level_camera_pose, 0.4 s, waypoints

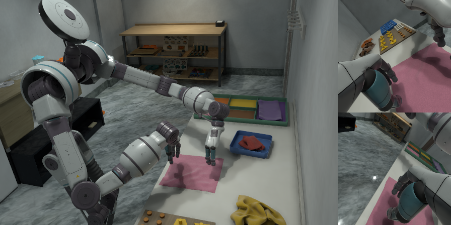R -49 940 1330, -1 100 -2, 29 2 96, 39, tips 22 28 154, 30 88 155, 6 88 155. L 149 938 1297, 0 100 1, 27 -1 96, 39, tips 21 -28 153, 30 -88 155, 6 -88 155. Base. Camera 1024, -3 45 89, 100 7 0
R488735583499600498529502596039t500500500i500500500m500500500 L537734574500600501527499596039t500500500i500500500m500500500 B500500500

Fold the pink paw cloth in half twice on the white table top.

R488735584500600499529501596040t500499499 L538735572500600501527499596038i500502500m500501500
